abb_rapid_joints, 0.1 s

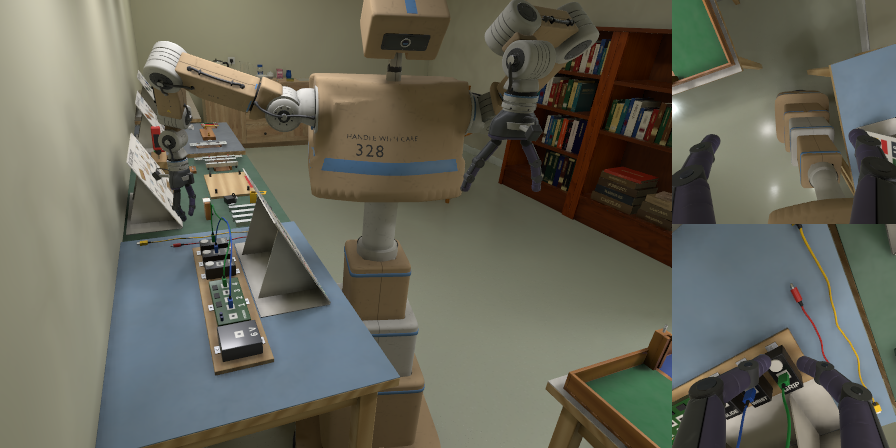R joints -9 113 -125 108 42 13 -82, -113 -587 135, 2 6 -100, -96 29 0, 25, tips 0 -21 146, 0 21 147. L joints 137 11 -111 86 -84 47 -111, 380 152 417, 0 0 -100, 0 -100 0, 126, tips 0 75 146, 0 -74 147. Torso joints 596. Base. Camera 1165 -272 705, -90 11 -43, 10 99 4
T_ROB_R: MoveAbsJ [-9.0,112.8,-125.1,108.1,42.0,12.9,-82.3], vmax, fine, tool0;
T_ROB_R: g_MoveTo 25.2;
T_ROB_R: Set_thumb [0.0,-21.3,145.8];
T_ROB_R: Set_index [0.0,20.6,146.6];
T_ROB_L: MoveAbsJ [137.3,10.7,-111.4,86.2,-83.7,46.5,-110.8], vmax, fine, tool0;
T_ROB_L: g_MoveTo 126.1;
T_ROB_L: Set_thumb [0.0,74.6,146.0];
T_ROB_L: Set_index [0.0,-74.1,146.5];
Set_torso [596.4];
Set_base [0.0,0.0,0.0];

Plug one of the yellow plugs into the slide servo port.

T_ROB_R: MoveAbsJ [-8.2,113.5,-127.1,112.7,41.8,5.6,-78.2], vmax, fine, tool0;
T_ROB_R: g_MoveTo 26.0;
T_ROB_R: Set_thumb [0.0,-22.1,146.3];
T_ROB_R: Set_index [0.0,20.9,146.7];
Set_base [0.1,0.0,0.0];
